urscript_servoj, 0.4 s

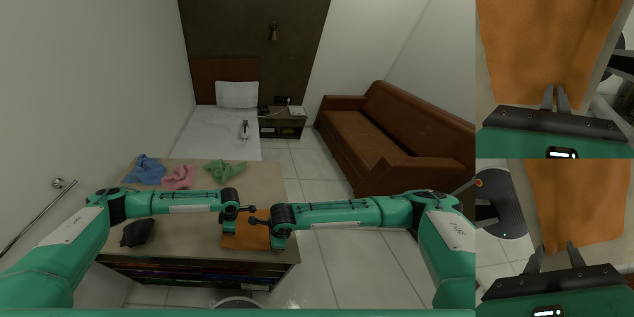R joints 63 41 -101 124 54 -79 1, 386 -139 848, 3 0 -100, 100 -4 3, 48. L joints 59 23 -93 102 66 -83 -12, 438 32 815, -12 1 -99, -99 5 12, 8. Torso joints 723. Base. Head 0 42. Camera 139 -1 1521, 74 0 -67, 0 -100 0
servoj([1.1066, 0.7193, -1.7653, 2.1693, 0.9511, -1.3764, 0.0197]) # right
rq_move(143) # right
servoj([1.0329, 0.4050, -1.6314, 1.7749, 1.1454, -1.4424, -0.2057]) # left
rq_move(236) # left
set_torso([0.723])
set_base([0.000, 0.000, 0.0000])
set_head([0.0015, 0.7340])

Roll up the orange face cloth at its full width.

servoj([1.1070, 0.7192, -1.7649, 2.1674, 0.9530, -1.3757, 0.0179]) # right
servoj([1.0260, 0.4088, -1.6436, 1.7983, 1.1024, -1.4353, -0.1781]) # left
rq_move(208) # left
set_base([0.000, 0.000, -0.0001])
set_head([0.0032, 0.7338])
